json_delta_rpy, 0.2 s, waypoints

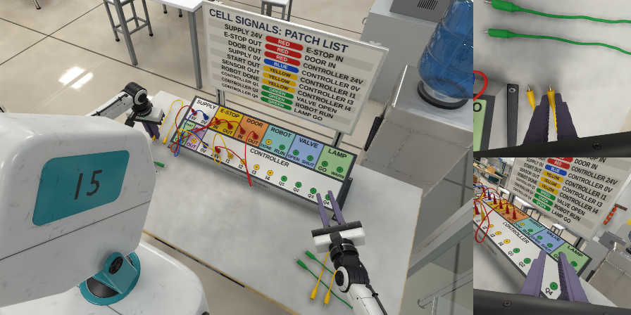R 571 -282 172, 85 49 -17, 52 -80 29, 23. L 627 424 30, 16 5 -99, -28 96 0, 11. Base. Camera 15 -272 981, 55 29 -79, 47 -88 0

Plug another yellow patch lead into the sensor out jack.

{"right": {"position": {"x": -0.2, "y": -0.4, "z": 0.3}}, "left": {"position": {"x": -9.2, "y": -2.2, "z": 51.4}, "rotation": {"roll": 0.0, "pitch": -0.4, "yaw": -0.5}, "grip": 0.00}, "base": {"forward": -0.2, "left": 0.0, "turn_left": 0.0}}
